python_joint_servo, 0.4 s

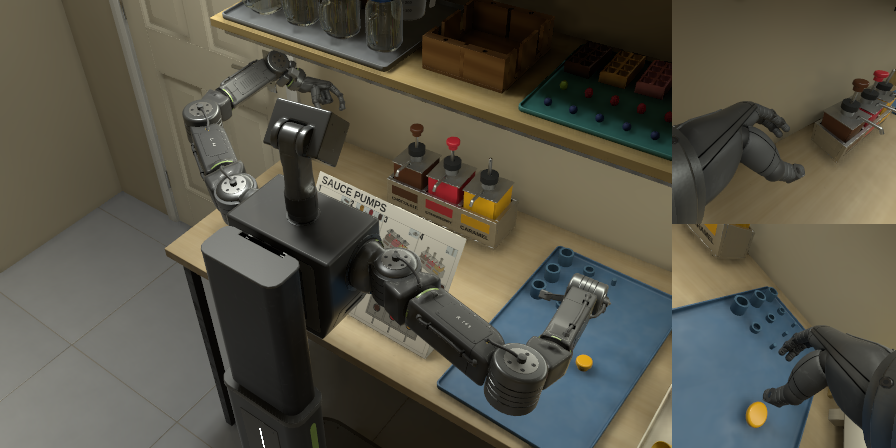R joints 90 110 -99 115 89 -45 -4, 377 -483 114, 0 0 -100, 99 14 0, 50, tips 13 8 105, 20 71 106, 5 71 106, -8 34 55, -18 33 50. L joints 98 65 -97 66 139 -64 -10, 580 357 244, -16 -62 -77, -97 26 0, 49, tips 13 -8 104, 20 -70 106, 5 -70 106, -8 -34 55, -18 -33 50. Torso joints 730. Base. Camera -767 -805 1391, 56 50 -66, 62 -78 -6
right.servo_j([1.565, 1.919, -1.727, 2.011, 1.550, -0.780, -0.068])
right.gripper.move(0.050)
right.move_thumb(0.013, 0.008, 0.105)
right.move_index(0.020, 0.071, 0.106)
right.move_middle(0.005, 0.071, 0.106)
right.move_ring(-0.008, 0.034, 0.055)
right.move_little(-0.018, 0.033, 0.050)
left.servo_j([1.718, 1.138, -1.690, 1.157, 2.420, -1.114, -0.181])
left.gripper.move(0.049)
left.move_thumb(0.013, -0.008, 0.104)
left.move_index(0.020, -0.070, 0.106)
left.move_middle(0.005, -0.070, 0.106)
left.move_ring(-0.008, -0.034, 0.055)
left.move_little(-0.018, -0.033, 0.050)
torso.move(0.730)
base.move(0.000, 0.000, 0.000)

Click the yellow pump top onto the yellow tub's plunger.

right.servo_j([1.545, 1.979, -1.862, 1.919, 1.612, -0.634, -0.229])
right.move_little(-0.017, 0.033, 0.049)
left.servo_j([1.706, 1.137, -1.678, 1.155, 2.416, -1.114, -0.183])
left.move_thumb(0.013, -0.008, 0.105)
left.move_middle(0.005, -0.070, 0.105)
left.move_little(-0.018, -0.032, 0.050)
torso.move(0.731)
